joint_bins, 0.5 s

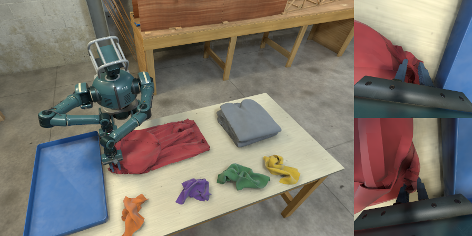R joints 108 35 -107 126 -82 77 88, 337 -100 824, 0 0 -100, -1 -100 0, 19. L joints 92 -13 -91 44 -97 85 58, 563 -101 831, 18 0 -98, 0 -100 0, 28. Torso joints 249. Base. Camera 1339 15 1938, -68 23 -70, 32 95 0

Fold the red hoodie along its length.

127 122 129 126 127 128 132 12 129 135 128 138 128 128 130 19 128 128 128 128
